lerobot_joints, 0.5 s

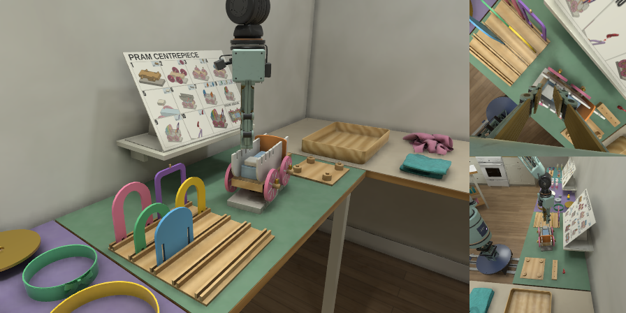R joints -2 39 104 -1 37 -35, 794 26 208, 0 -1 -100, 61 -79 1, 32. Torso joints 192. Base. Camera 302 731 462, 57 -75 -34, -80 -61 0
{"j1.pos": -2.2, "j2.pos": 39.2, "j3.pos": 103.9, "j4.pos": -1.1, "j5.pos": 36.8, "j6.pos": -34.8, "grip.pos": 18, "t1.pos": 192.2, "forward.pos": 0.0, "left.pos": 0.0, "turn_left.pos": 0.0}

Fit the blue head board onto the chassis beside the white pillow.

{"j1.pos": -12.8, "j2.pos": 40.3, "j3.pos": 103.3, "j4.pos": 0.4, "j5.pos": 36.4, "j6.pos": -51.6, "grip.pos": 18, "t1.pos": 192.2, "forward.pos": 0.0, "left.pos": 0.1, "turn_left.pos": 0.0}
